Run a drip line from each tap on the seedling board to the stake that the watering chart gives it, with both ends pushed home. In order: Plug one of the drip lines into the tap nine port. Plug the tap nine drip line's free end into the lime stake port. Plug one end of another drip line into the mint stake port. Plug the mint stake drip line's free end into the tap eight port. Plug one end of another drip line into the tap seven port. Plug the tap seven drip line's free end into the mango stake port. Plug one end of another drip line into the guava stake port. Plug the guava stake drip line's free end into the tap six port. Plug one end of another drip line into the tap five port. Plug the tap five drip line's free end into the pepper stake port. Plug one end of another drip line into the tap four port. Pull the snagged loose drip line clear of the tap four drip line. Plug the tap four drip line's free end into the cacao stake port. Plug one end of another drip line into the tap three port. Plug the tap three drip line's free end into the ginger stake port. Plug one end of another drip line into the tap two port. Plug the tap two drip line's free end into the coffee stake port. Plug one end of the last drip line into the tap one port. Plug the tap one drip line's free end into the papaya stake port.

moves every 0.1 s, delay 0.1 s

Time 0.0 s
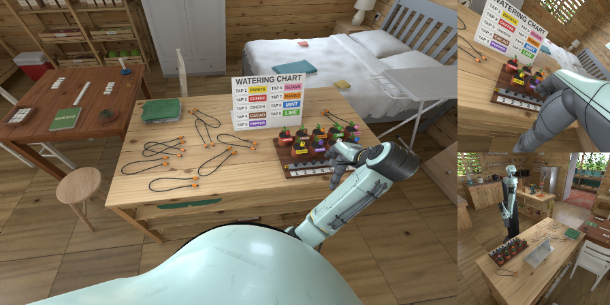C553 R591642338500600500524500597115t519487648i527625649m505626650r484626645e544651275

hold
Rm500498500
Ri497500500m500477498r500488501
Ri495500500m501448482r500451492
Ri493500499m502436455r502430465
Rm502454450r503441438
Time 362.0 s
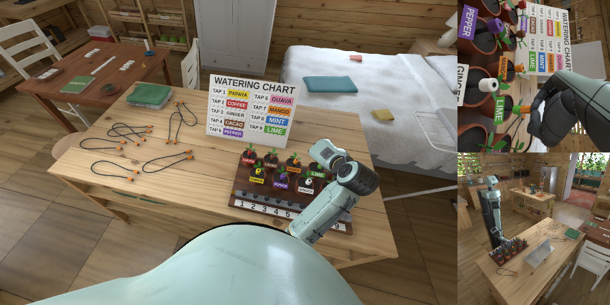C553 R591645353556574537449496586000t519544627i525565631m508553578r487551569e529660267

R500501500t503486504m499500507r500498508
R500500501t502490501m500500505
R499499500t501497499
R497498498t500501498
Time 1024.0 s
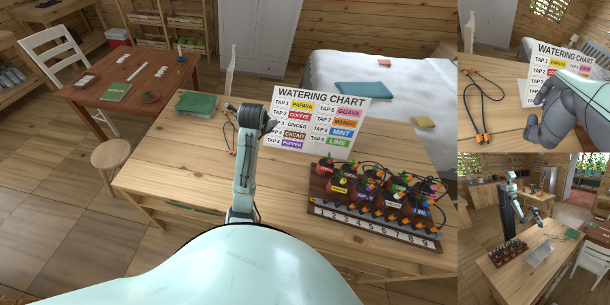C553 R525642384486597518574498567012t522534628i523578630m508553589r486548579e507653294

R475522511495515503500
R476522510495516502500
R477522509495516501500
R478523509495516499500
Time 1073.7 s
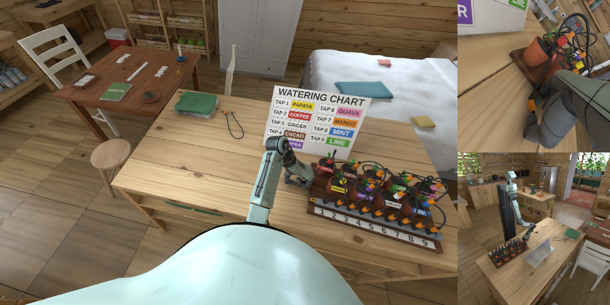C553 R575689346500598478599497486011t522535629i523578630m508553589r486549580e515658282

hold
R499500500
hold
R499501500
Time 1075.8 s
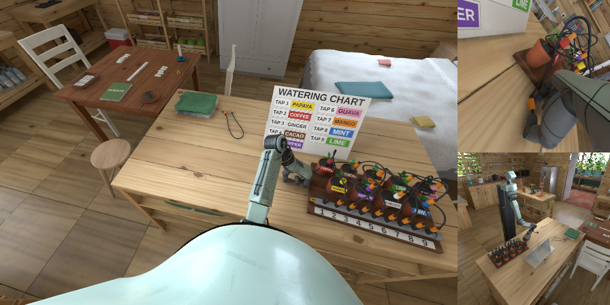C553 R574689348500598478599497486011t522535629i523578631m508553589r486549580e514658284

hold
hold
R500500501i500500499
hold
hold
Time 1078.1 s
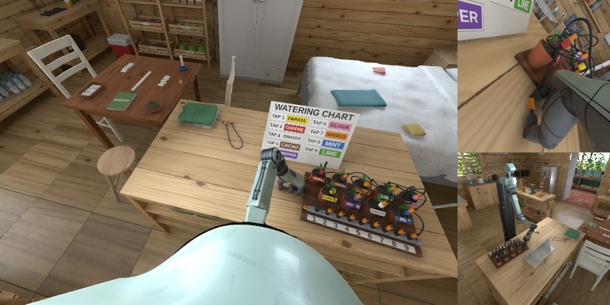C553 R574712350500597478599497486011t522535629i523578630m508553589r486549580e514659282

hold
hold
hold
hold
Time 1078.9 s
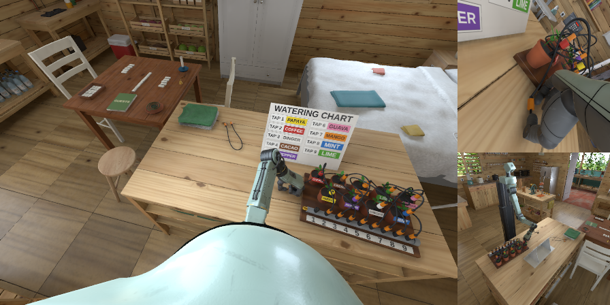C553 R574713349500598478599497484012t522535629i523579630m508553589r486549580e514658282

R500496502500509500500i500499500
R500497502500513500500
R501498502500515500500
R501499502500516500500
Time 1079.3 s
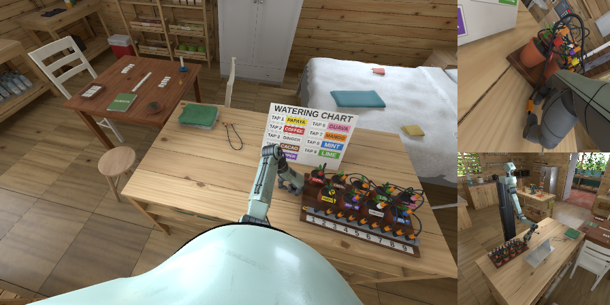C553 R573712350496598479595497468011t522535629i523578630m508553589r486549580e515656287

R501499502500517500500
R501499502500518500500
R501500502500518500500
R502500502500517500500
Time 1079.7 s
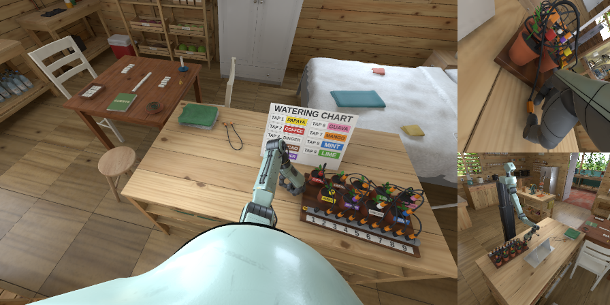C553 R573712351491598481583496444011t522535629i523578630m508553589r486549580e519651295

R502500502500517500500
R502500502501518500500
R502500501501518500500
R503500501500517500500
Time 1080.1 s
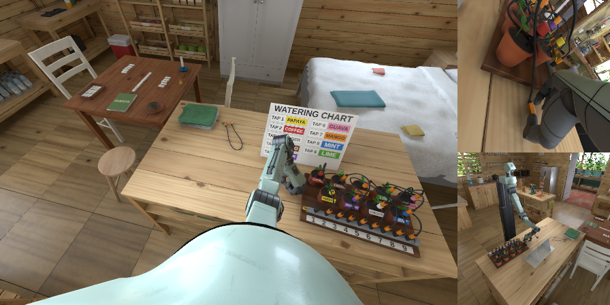C553 R574712352487598485565497424011t522535629i523578630m508553589r486549580e525644303

R503501502500517500500
R502501502500515500500
R502501501500512500500
R502502500500510500500
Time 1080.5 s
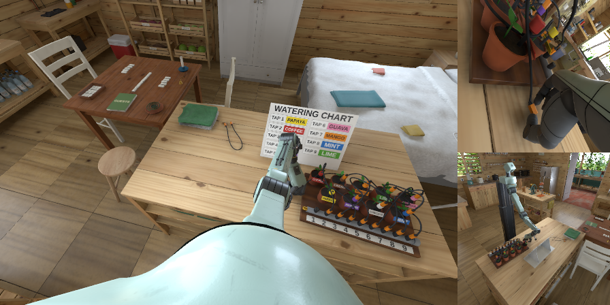C553 R574712352484598488544496410011t522535629i523578630m508553589r486549580e531635310

R501502499501507500500
R500502499501504500500
R500502500
hold
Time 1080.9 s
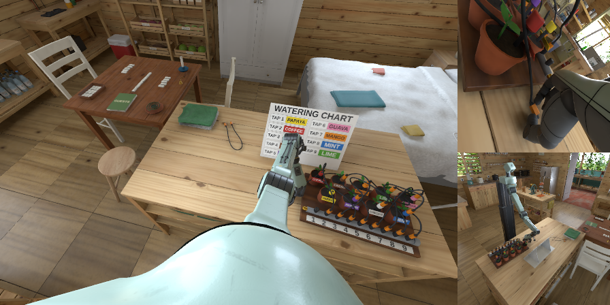C553 R575714352483598490535497407011t522535629i523578630m508553589r486549580e534632313

hold
hold
R500500499
R499501498
R499501498
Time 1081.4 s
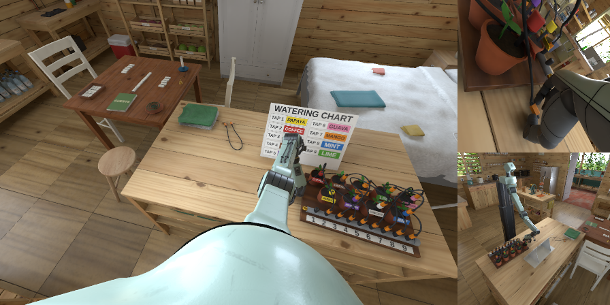C553 R575714352483598491536497407011t522535629i523578630m508553589r486549580e534631313

R500501499
hold
R500501500
Ri500501500
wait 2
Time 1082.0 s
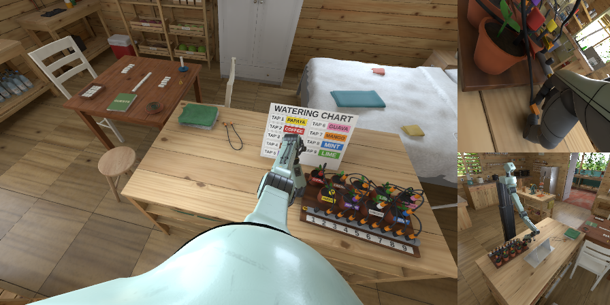C553 R575714352483598491536497407011t522535628i523578630m508553589r486549580e534632312

R500501500
Ri500500501
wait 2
Rt500503500i500497500
Rt500505500i500495500
hold
Ri501496500
Rt500497500i500501500
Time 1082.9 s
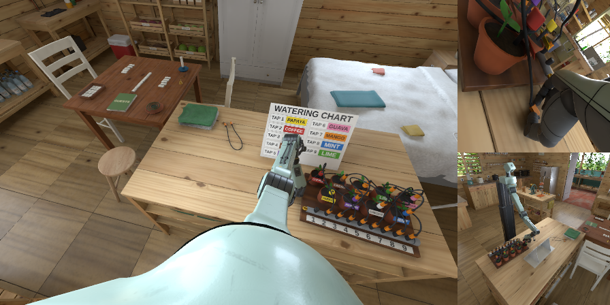C553 R575714352483598490536497407005t522539629i524574630m508553589r486549580e534632312

Rt500499499i500499499m500500499r500500499
Rt500502498i500497498m500500496r500500496
Rt501505498i501494498
Rm500500496r500500496
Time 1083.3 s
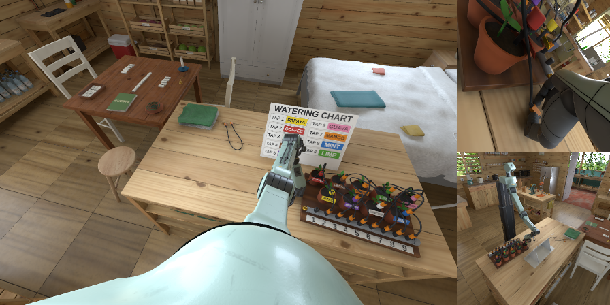C553 R575714352483598490536497407005t522538628i524573629m508553588r486549578e534632312

Rt501504499i501495499m500500496r500500497
Rt500504499m500500496r500500497
Rt500505499m500500496r500501497
Rt500504499i500497499m500500496r500501497
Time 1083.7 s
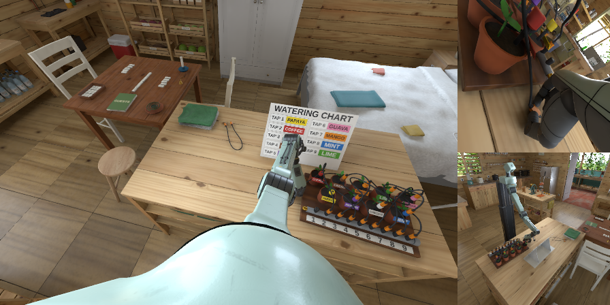C553 R575714352483598491536497407002t522540627i525570629m508553582r487549574e534632312

R500500500499500499500t501502500i500498500
R500498500499499497500m500500501r500501500
R499497501499498496500m500500503r500500502
R499496502498497494500t500503499i500497499m500500504
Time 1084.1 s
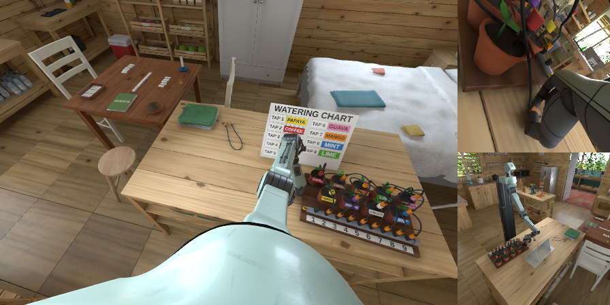C553 R575714352485598490536496407002t522540628i524570630m508553579r486550571e533632312

R499495502497495491500t500503499r500499502
R498494502497494490500t500504499i501496499m500500499r500500499
R498494502497494489500t500504499m500500497r500501497
R498494502497494488500m500500496
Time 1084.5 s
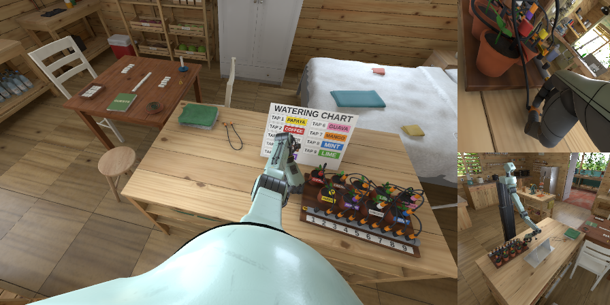C553 R575712352498599485541488410001t523541628i524569630m508553582r487549573e528635312

R498495502498494488500t500505498i501494497m500500497r500501497
R499493502499494488500t501506498i501493497m500501497
R499492502500495487500t500505498i500494497r500501498
R498491502502496487500t501506497i501494497m500501498
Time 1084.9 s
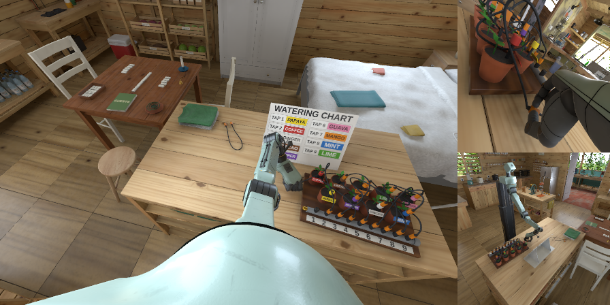C553 R575709353517597483546477414000t523542628i525569630m508553578r486551569e522639309

R498490501503496487500t501508496i502493496
R498489500503496487500t501509496i502492496
R499487499504497487500i502491495
R499485500505498488500t500511495i501489494
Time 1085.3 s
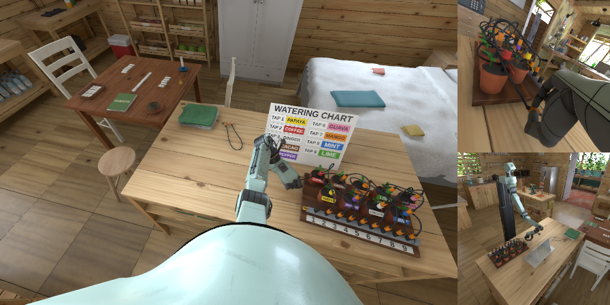C553 R575704354537592488547471416001t523542628i525569630m508554576r486552568e516646304

R500482500506499488500t501510496i501490495
R500480500507499488500t501511495i502489494
R500478500507500489500i502489494
R500476499508500490500
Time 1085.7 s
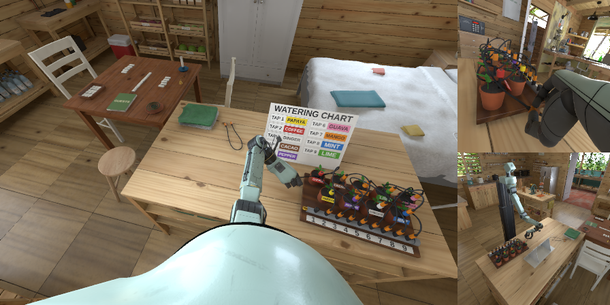C553 R576696354553585498543471415000t523542629i525569631m508554576r486552568e511651297

R501475500509500490500t501509496i501491495
R502475500508501490500t501510495i502490494
R504475500508502492500t501509496i502491495r500500499
R506475500509502493500t501510495i502490494
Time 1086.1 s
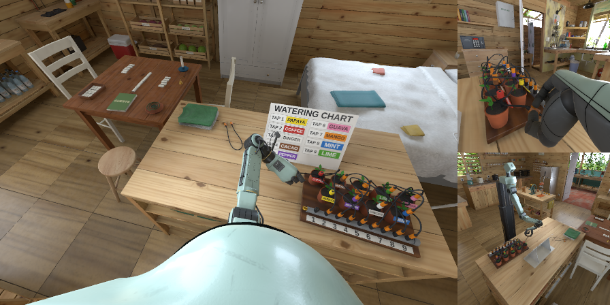C553 R576684355565576508539476411000t523542629i524569631m508554576r486552568e509654293

R507475501509502494500t501509496i502491495
R507475500509503495500t500506498i501494497
R507475500509502495500t500505498i501495497
R508477500509500494500
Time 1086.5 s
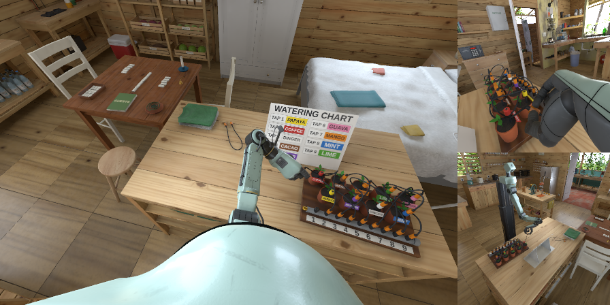C553 R580673355572568516534485407000t523542629i525569631m508554576r486552567e509654292

R510478500508498492500t501506497i501494496
R512479500508496491500t501507497i501493496
R513480500508494491500t501508496i502491495
R513481500507494490500t501509496
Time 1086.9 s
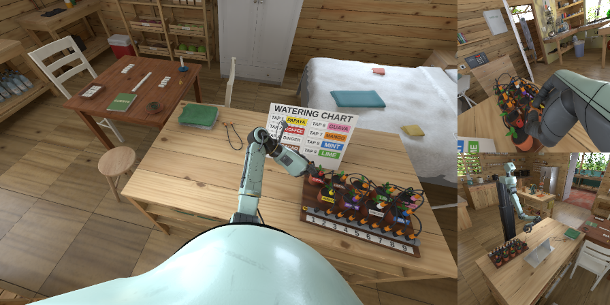C553 R584662356578557526536494407000t523542629i524569630m508554576r486552567e510656288

R514482500507494490500t501510495i502490494
R515481500507493490500t501511495i502489494
R514482500506493491500
R513485501505494492500
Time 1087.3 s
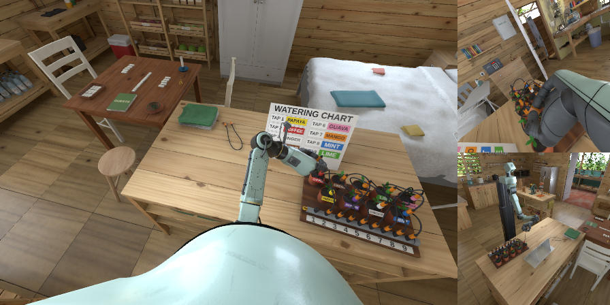C553 R591653357581543540544498410000t523542629i525569630m508554576r486552567e510659282

R511489501504495494500
R508492500503496496500
R504495500502498497500t501509496i502490495
Rt501505497i501493496
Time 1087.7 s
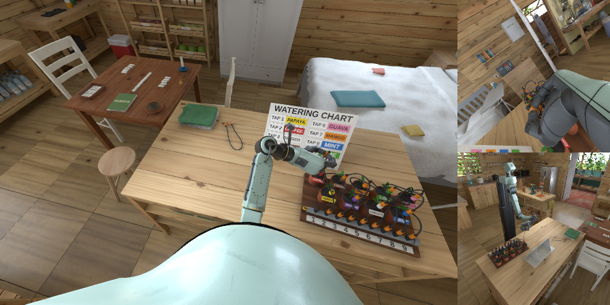C553 R596648357581533548551499414000t523542629i525569631m508554576r486552567e510660278

R500499500t500504498i500495497
hold
hold
R502500500501500499500
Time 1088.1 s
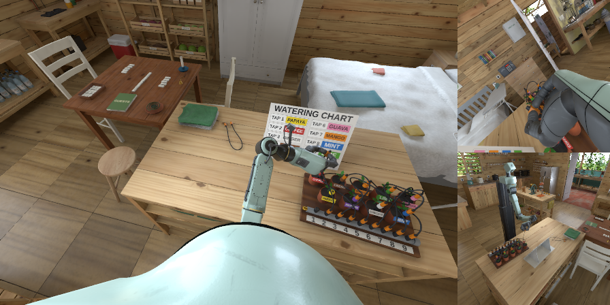C553 R596647357581531549552499414001t523542629i524568631m508554576r486552567e510660278

R505500501
R508501502501499498500
R509501502502499498500
R511501502502500497500
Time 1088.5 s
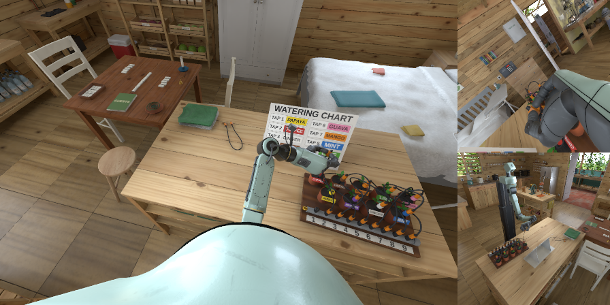C553 R599647358582529550552499415001t523542629i524568631m508554576r486552567e511660278

R514500503502500496500
R515501503502500496500
R514501503503500496500
R513501503502500497500
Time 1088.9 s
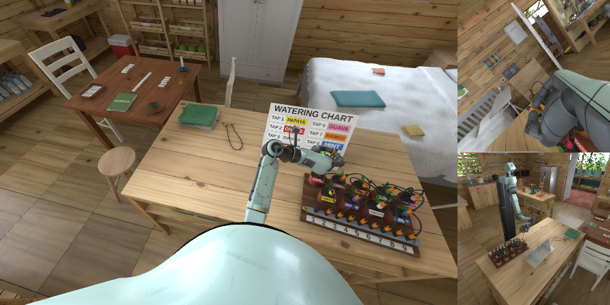C553 R604647359583523551552499415001t523542629i524568631m508554576r486552567e513660279

R511500503502499497500
R507500502
R504500501501500499500
R502500500
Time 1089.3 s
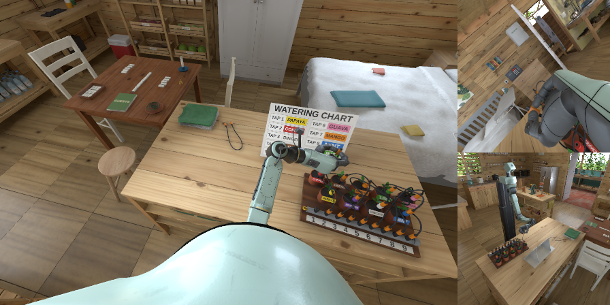C553 R609647361584518552553500415001t523542629i524568631m508554576r486552567e514659280

hold
hold
hold
R500502500
R500507500e500506499
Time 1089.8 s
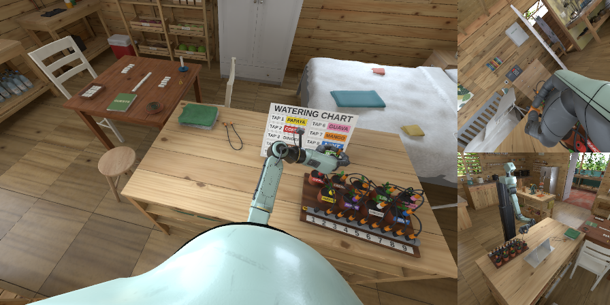C553 R610647361584517552553500415001t523542629i524568631m508554576r486552567e514659280

R500515500e500515500
R500522500e500521499
R500526500e500522499
R500525500e500521499
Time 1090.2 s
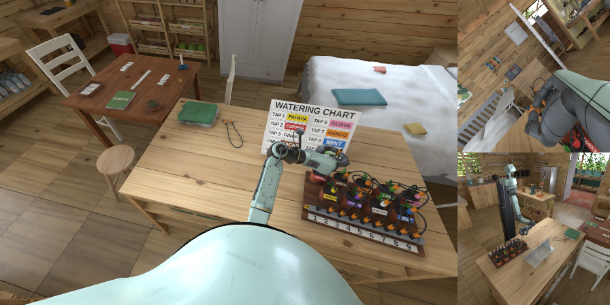C553 R610649361584517552553500415001t523542629i524568631m508554576r486552567e514658280

R500522500e500520500
R500519500e500520500
R500519500e500520500
R500519500e500520500
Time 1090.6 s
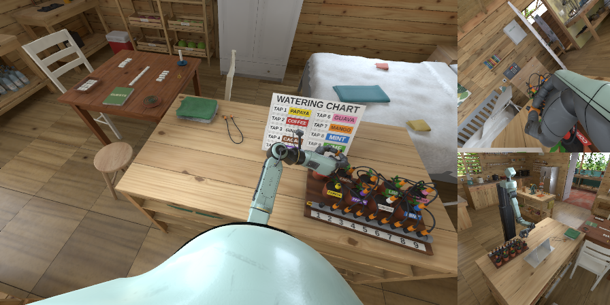C553 R610649361584517552553500415001t522542629i524568631m508554576r486552567e514658279

R500519500e500520500
R500514500e500520501
R500507500
hold
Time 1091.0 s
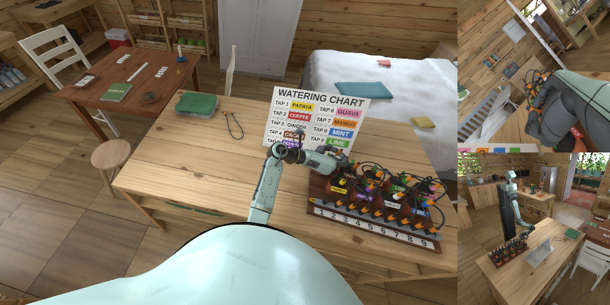C553 R610648361584517552553500415001t522542629i524568631m508554576r486552567e514659280

hold
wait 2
R500500500
R500499500e500503501
Re501507501
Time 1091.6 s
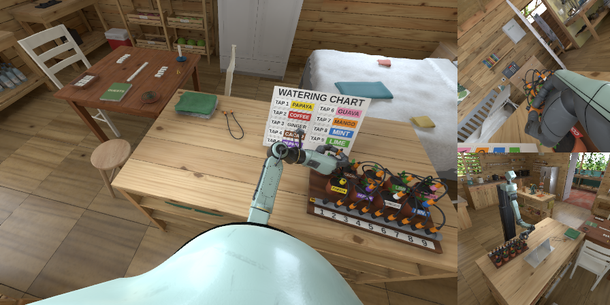C553 R610648361584517552553500415001t522542629i524568631m508554576r486552567e514659280

Re501510502
Re501513503
Re501515504
Re502516504
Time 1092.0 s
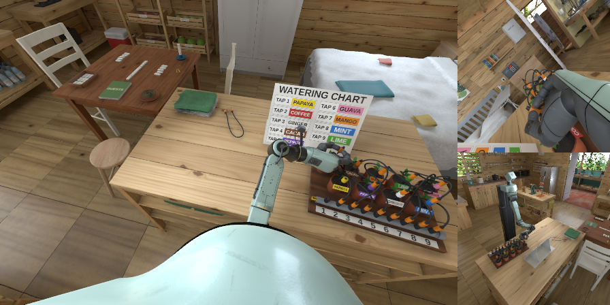C553 R610644361584518552553500415001t522542629i524568631m508554576r486552567e515659281

Re502515504
Re502513504
R500500500e501511503
R500501500
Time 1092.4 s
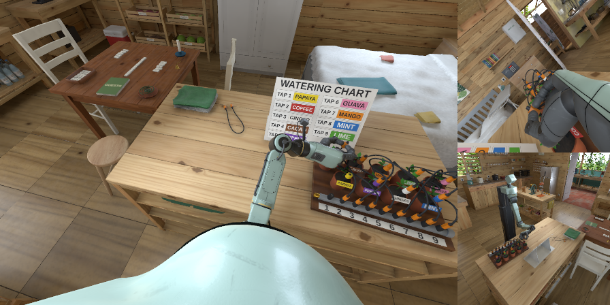C553 R610636361584517552553500415001t522542629i524568631m508554576r486552567e515658282

hold
hold
hold
R500502500500500499500
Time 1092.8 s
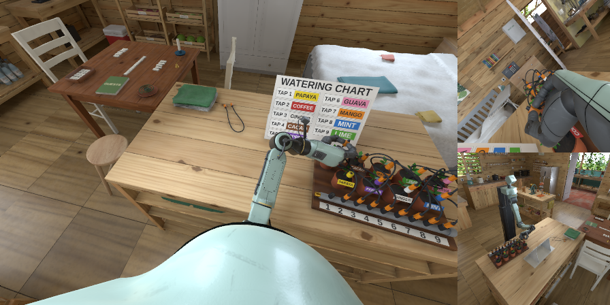C553 R610634361584517552553500415001t522542629i524568631m508554576r486552567e516658283

R500502500501500498500
R499503499502500497500
R498504499502500497500
R498505499502499496500
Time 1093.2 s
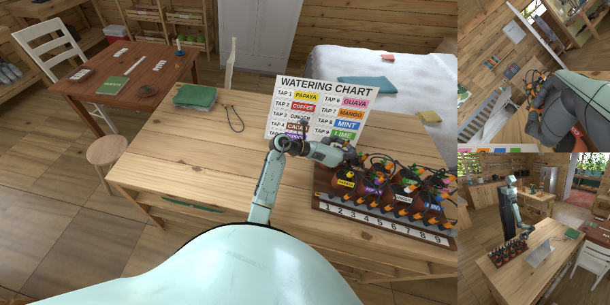C553 R610635360584514552552500415001t522542629i524568631m508554576r486552567e515658282

R498505500503499495500
R498505499503500495500
R498506499503500495500
R498506499503499495500
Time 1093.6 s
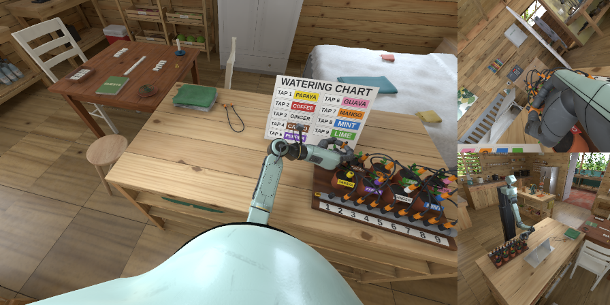C553 R609637360585507553553499415001t522542629i524568631m508554576r486552567e514659280

R497505499503499495500
R497505499503500495500
R498505499503500496500
hold
